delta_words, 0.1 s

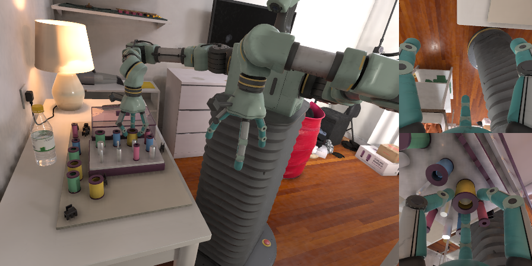R -200 443 831, 0 100 0, 73 0 68, 41, tips 0 -29 147, 25 15 147, -24 14 147. L 135 285 523, 0 100 0, -82 0 57, 142, tips 0 82 147, 71 -41 147, -71 -41 147. Base. Camera 553, 6 45 89, 99 -14 0

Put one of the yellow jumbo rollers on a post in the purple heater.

R left 3 up 21 away 1 open 9t500495499i503502500m496503500 L right 0 tipaway 0 B500500500
